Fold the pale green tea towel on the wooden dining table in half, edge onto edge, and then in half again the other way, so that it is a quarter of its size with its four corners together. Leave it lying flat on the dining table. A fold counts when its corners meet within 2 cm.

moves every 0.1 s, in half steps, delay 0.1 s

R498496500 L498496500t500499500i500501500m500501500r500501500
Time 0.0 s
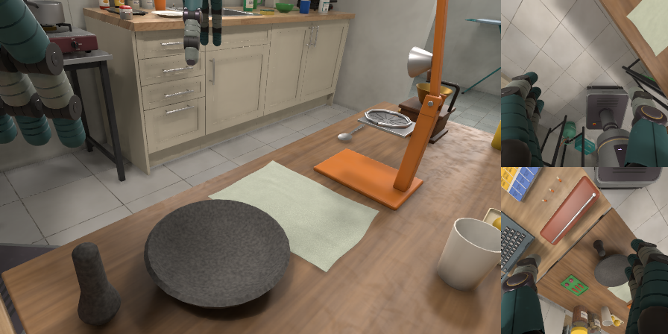C531 R445540301500600500501500600202t500381732i537616735m500616735r463616735e350393293 L469543468500600500500500400202t500620732i537383734m500383734r463383734e372399460

R510498513498494498500t500506500i500494500m500494500r500494500 L509498491498494498500t500494500i500506500m500506500r500506500
R525500532493484497500t500511500i500489500m500489500r500489500 L529500475493486497500t500488500i500512500m500512500r500512500
R540502550489480496500t500511500i500489500m500489500r500489500 L547502462489480496500t500489500i500512500m500512500r500512500
R550502559489478494500t500509499i500489499m500489499r500489499 L558504455489478496500t500491500i500511500m500511500r500511500
R553504565489478494500t500507499i500489499m500489499r500489499 L561506448489478494500t500493500i500511500m500511500r500511500
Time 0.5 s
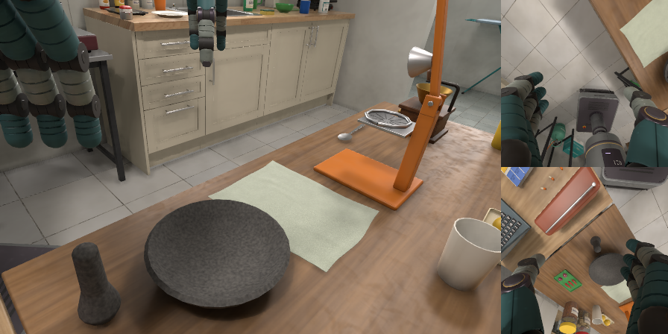C531 R450541306502600496491504600187t500391732i537606735m500606735r463606735e354395296 L475543463502600496510496401186t500609732i537395735m500395735r463395735e375402459

R555506566489478494500t500506500i500489500m500489500r500489500 L562506442489478494500t500494500i500511500m500511500r500511500
R557508568489478494500t500507500i500488500m500488500r500488500 L563508439489478492500t500494500i500511500m500511500r500511500
R561510569489478494500t500508500i500487500m500487500r500487500 L565510437491480491500t500493500i500511500m500511500r500511500
R562512571491478493500t500508500i500488500m500488500r500488500 L567512437491480491500t500492500i500511500m500511500r500511500
R562516573491476491500t500509500i500488500m500488500r500488500 L567514437489478492500t500491499i500511500m500511500r500511500
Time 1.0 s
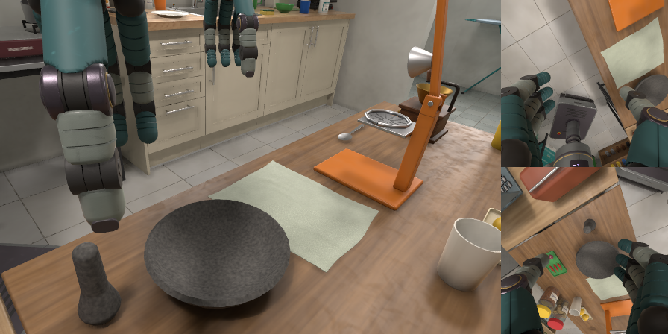C531 R468544326508599486469516594154t500403732i537585734m500585734r463585734e367400307 L495546445508599487532485407156t500598733i537414735m500414735r463414735e385412453

R562518571491476491500t500509499i500488500m500488500r500488500 L565518437489478492500t500491499i500512500m500512500r500512500
R560520572489478492500t500510499i500488500m500488500r500488500 L563520438488478490500t500490499i500512500m500512500r500512500
R559524568491478491500t500511500i500488500m500488500r500488500 L561522440490480489500t500490500i500512500m500512500r500512500
R557526568491478491500t500511500i500488500m500488500r500488500 L558524442490480489500t500489500i500512500m500512500r500512500
R554528562490478489500t500512500i500488500m500488500r500488500 L554526443488478490500t500489500i500512500m500512500r500512500
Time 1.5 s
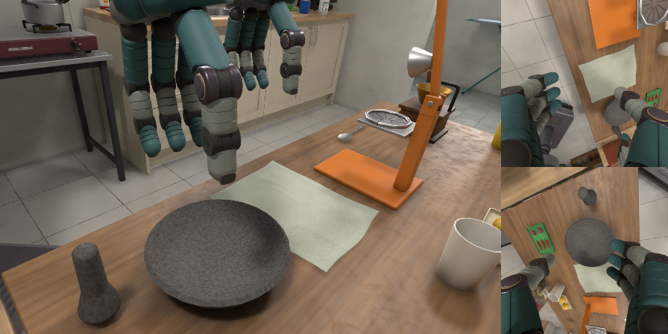C531 R486551344515597479451526583122t500416732i537567734m500567734r463567734e381410321 L514553427515597480550475417124t500584732i537432735m500432735r463432735e394425445

R550532561490476489500t500512500i500488500m500488500r500488500 L548528446488478490500t500488500i500512500m500512500r500512500
R547534557491476491500t500512500i500488500m500488500r500488500 L543530451488478490500t500489500i500512500m500512500r500512500
R545534552491476491500t500512500i500488500m500488500r500488500 L539532451489478492500t500489500i500512500m500512500r500512500
R540534546490478489500t500512500i500488500m500488500r500488500 L534532458491478491500t500488500i500512500m500512500r500512500
R535536543490478489500t500512500i500495500m500495500r500495500 L530532461490478489500t500488500i500505500m500505500r500505500
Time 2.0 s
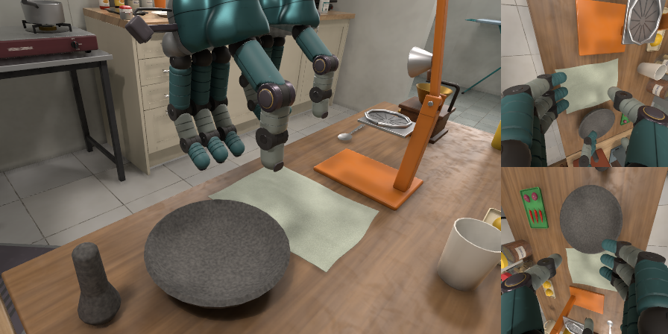C531 R500561360525593474436536568087t500433732i537549735m500549735r463549735e392421335 L527562413524594475565465432090t500568732i537450735m500450735r463450735e400437439

R532534539495482493500t500512500i500495500m500495500r500495500 L525530464493484491500t500488500i500505500m500505500r500505500
R530532534t500512500 L521530466495492495500t500488500i500504500m500504500r500504500
R527532528t500512500 L517530469t500488500
R522534525t500503500i500498500m500498500r500498500 L514528475t500493500i500501500m500501500r500501500
R520530521t500511498i500493499m500493499r500493499 L511524478t500493498i500505499m500505499r500505499
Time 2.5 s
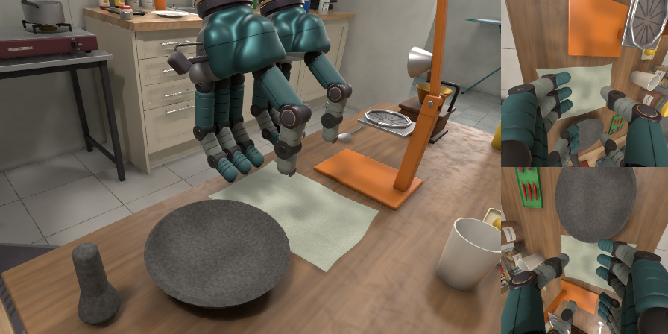C531 R509571370529592474430540560064t500450732i537542734m500542734r463542734e398432345 L534571404530592474570460441065t500551732i537457735m500457735r463457735e404446434

R515524518t500504500i500499500m500499500r500499500 L507522481t500498500i500501500m500501500r500501500
R508514513t500508498i500497499m500497499r500497499 L504514487t500497500i500502500m500502500r500502500
Rt500500501i500503501m500503501r500503501 Lt500489498i500505499m500505499r500505499
R500496498 Lt500498500i500499500m500499500r500499500
R498494498 Lt500499500
